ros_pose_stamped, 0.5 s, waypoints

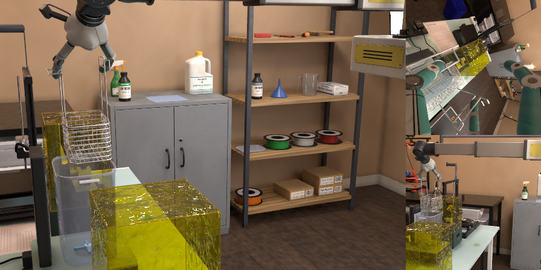R 222 894 552, 75 8 -66, 42 -82 39, 112, tips 0 -67 147, 61 35 147, -46 29 146. Camera -942 1037 650, 91 -35 -24, -36 -93 0
pose: {position: {x: 0.2223, y: 0.8942, z: 0.5520}, orientation: {x: 0.863, y: 0.288, z: 0.405, w: 0.090}}
gripper: {position: 0.1120}
thumb: {thumb_x: 0.0000, thumb_y: -0.0675, thumb_z: 0.1467}
index: {index_x: 0.0608, index_y: 0.0347, index_z: 0.1467}
middle: {middle_x: -0.0461, middle_y: 0.0290, middle_z: 0.1462}

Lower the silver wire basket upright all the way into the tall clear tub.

pose: {position: {x: 0.2221, y: 0.8946, z: 0.5520}, orientation: {x: 0.864, y: 0.285, z: 0.405, w: 0.091}}
gripper: {position: 0.0971}
thumb: {thumb_x: 0.0000, thumb_y: -0.0607, thumb_z: 0.1476}
index: {index_x: 0.0612, index_y: 0.0349, index_z: 0.1467}
middle: {middle_x: -0.0391, middle_y: 0.0221, middle_z: 0.1457}
